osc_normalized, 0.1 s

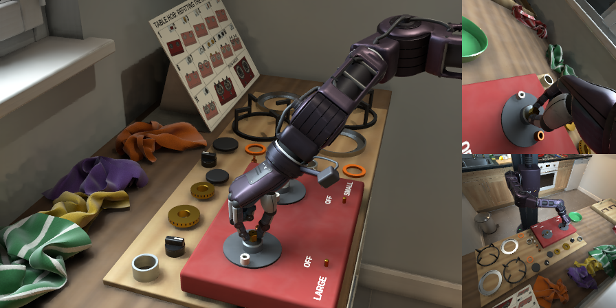R 493 187 88, 0 0 -100, 76 65 0, 4, tips 11 26 104, 14 47 105, 5 38 58, -8 35 52, -18 34 47. Base. Camera 201 756 586, 44 -76 -49, -87 -50 0

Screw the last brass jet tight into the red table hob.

[0.000, 0.000, 0.000, 0.000, 0.000, 0.000, 0.94, -0.011, -0.052, 0.016, -0.009, 0.051, 0.016, 0.000, 0.000, 0.000, 0.000, 0.000, 0.000, 0.000, 0.000, 0.000, 0.000, 0.000, 0.000]
